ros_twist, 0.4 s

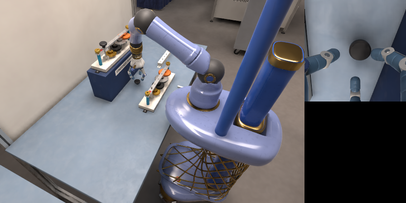R 521 -152 60, 0 0 -100, 95 -30 0, 55, tips 0 -36 146, 31 18 146, -31 18 146. Base. Camera -8 682 822, 32 -62 -71, -89 -45 0

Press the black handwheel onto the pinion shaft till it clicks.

twist: {linear: {x: 0.017, y: 0.019, z: -0.014}, angular: {x: 0.01, y: -0.01, z: 0.19}}
gripper: {position: 0.055}
thumb: {thumb_x: 0.000, thumb_y: 0.000, thumb_z: 0.000}
index: {index_x: 0.000, index_y: 0.000, index_z: 0.000}
middle: {middle_x: 0.000, middle_y: 0.000, middle_z: 0.000}
cmd_vel: {linear: {x: 0.000, y: 0.000}, angular: {z: 0.000}}
